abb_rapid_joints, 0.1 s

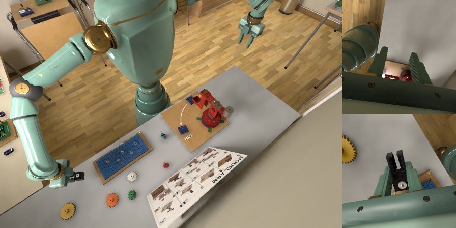R joints 42 90 -75 66 124 -64 -68, 272 -696 83, 0 -1 -100, -83 55 0, 26. L joints 101 71 -87 107 137 -122 -16, 424 378 323, 0 0 -100, 100 -9 0, 42. Torso joints 390. Base. Camera 703 -434 913, -36 34 -87, 70 71 -1
T_ROB_R: MoveAbsJ [41.5,89.5,-75.3,66.2,124.4,-64.3,-67.8], vmax, fine, tool0;
T_ROB_R: g_MoveTo 25.6;
T_ROB_L: MoveAbsJ [101.5,70.6,-86.8,107.3,137.0,-122.1,-15.8], vmax, fine, tool0;
T_ROB_L: g_MoveTo 42.3;
Set_torso [389.5];
Set_base [0.0,0.0,0.0];

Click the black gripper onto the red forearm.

T_ROB_R: MoveAbsJ [41.7,90.2,-75.0,69.1,122.7,-64.1,-64.0], vmax, fine, tool0;
T_ROB_R: g_MoveTo 0.1;
T_ROB_L: MoveAbsJ [101.5,70.7,-86.8,107.3,137.0,-122.1,-15.8], vmax, fine, tool0;
